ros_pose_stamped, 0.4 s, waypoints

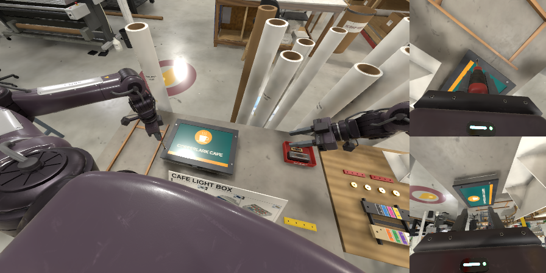R 517 -185 1175, -6 71 -71, -100 -8 1, 47. L 366 377 1084, -1 0 -100, 75 66 0, 29. Base. Head 23 57. Camera 119 27 1638, 50 21 -84, 39 -92 0
right_pose: {position: {x: 0.5168, y: -0.1852, z: 1.1754}, orientation: {x: -0.678, y: 0.628, z: 0.283, w: 0.258}}
right_gripper: {position: 0.0466}
left_pose: {position: {x: 0.3660, y: 0.3775, z: 1.0845}, orientation: {x: -0.412, y: -0.911, z: 0.000, w: 0.003}}
left_gripper: {position: 0.0291}
base: {forward: 0.0000, left: 0.0000, turn_left: 0.000}
head: {pan: 0.399, tilt: 0.999}

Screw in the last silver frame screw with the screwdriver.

right_pose: {position: {x: 0.5178, y: -0.1849, z: 1.1750}, orientation: {x: -0.678, y: 0.627, z: 0.283, w: 0.259}}
left_pose: {position: {x: 0.3675, y: 0.3754, z: 1.0837}, orientation: {x: -0.748, y: -0.664, z: -0.001, w: 0.000}}
left_gripper: {position: 0.0005}
base: {forward: 0.0001, left: 0.0000, turn_left: -0.001}
